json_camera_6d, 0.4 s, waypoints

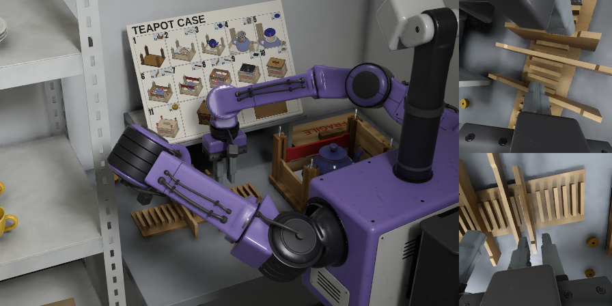R -11 60 1804, 1 84 54, 92 -22 34, 20. L -106 100 1799, 11 38 92, 44 81 -39, 0. Base. Camera 1133, 1 -84 -54
{"right": {"position": [-0.011, 0.060, 1.804], "rotation": [-0.401, -0.492, 0.772, 0.916, -0.221, 0.335], "gripper": 0.020}, "left": {"position": [-0.106, 0.100, 1.799], "rotation": [0.893, -0.443, 0.082, 0.438, 0.811, -0.389], "gripper": 0.000}, "base": [0.000, 0.000, 0.000]}

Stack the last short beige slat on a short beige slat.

{"right": {"position": [-0.018, 0.080, 1.815], "rotation": [-0.399, -0.499, 0.769, 0.917, -0.214, 0.336], "gripper": 0.020}, "left": {"position": [-0.106, 0.099, 1.799], "rotation": [0.893, -0.443, 0.081, 0.438, 0.811, -0.389], "gripper": 0.000}, "base": [0.000, 0.000, 0.000]}
